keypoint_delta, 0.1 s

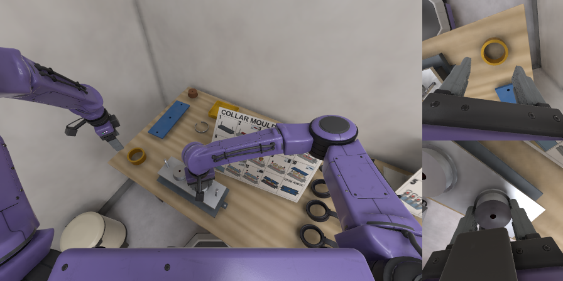R -38 616 228, 0 100 0, 97 0 25, 55. L -379 538 378, -1 100 0, -51 0 86, 69. Base. Head 0 55. Camera 1520, 0 82 57, 100 0 0

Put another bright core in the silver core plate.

R500505500511499503491499498 L500500500
